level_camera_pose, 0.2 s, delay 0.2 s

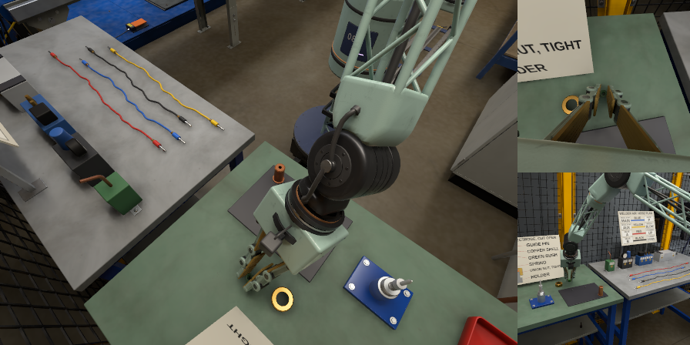R -15 557 86, -40 88 -25, -54 0 84, 17. Camera 588, 0 85 53, 100 0 0
R496639272460588475446500584017

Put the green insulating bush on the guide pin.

R507628271461588472442500582013
